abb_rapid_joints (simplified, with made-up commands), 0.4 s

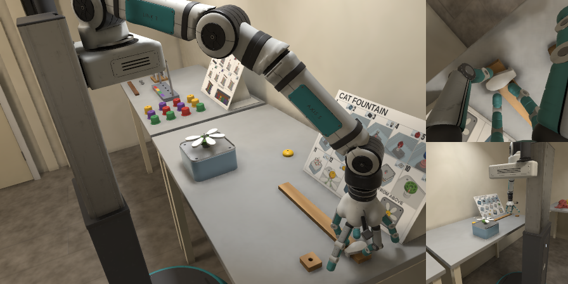R joints 57 98 40 0 43 -140, 418 -541 32, 0 0 -100, 11 99 0, 41, tips 0 -25 147, 112 -36 130, 17 23 147, -19 27 147, -86 -28 147. Torso joints 973. Base. Camera -122 -983 686, 36 82 -45, 87 -46 -14
MoveAbsJ [56.6,97.5,39.7,0.1,42.8,-140.4], v10, fine, tool0;
g_MoveTo 41.3;
Set_thumb [0.0,-24.6,147.0];
Set_index [111.6,-36.4,129.5];
Set_middle [16.7,23.0,146.8];
Set_ring [-19.0,26.8,146.8];
Set_little [-85.8,-28.0,146.8];
Set_torso [973.0];
Set_base [0.0,0.0,0.0];

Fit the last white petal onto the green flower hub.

MoveAbsJ [56.6,98.4,38.6,0.1,43.0,-140.4], v20, fine, tool0;
Set_thumb [0.0,-24.5,145.9];
Set_index [111.5,-36.5,129.6];
Set_middle [16.7,23.1,146.7];
Set_ring [-19.6,27.6,147.5];
Set_little [-86.0,-28.2,146.3];
Set_base [0.0,0.1,0.0];
